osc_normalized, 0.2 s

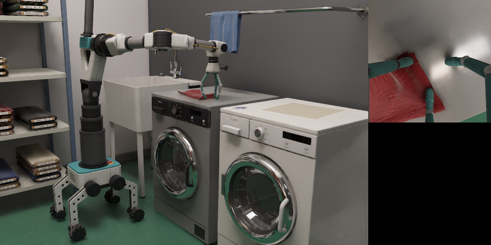R 533 -561 866, 0 0 -100, -87 -49 0, 66, tips 0 -40 199, 33 19 200, -35 20 199. Base. Camera -953 -2277 1242, 58 78 -23, 80 -60 0

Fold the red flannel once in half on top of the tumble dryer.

[0.009, -0.006, 0.001, 0.000, 0.000, 0.000, 0.27, 0.000, 0.028, -0.007, -0.034, -0.016, -0.010, 0.039, -0.023, -0.008, 0.000, 0.000, 0.000]
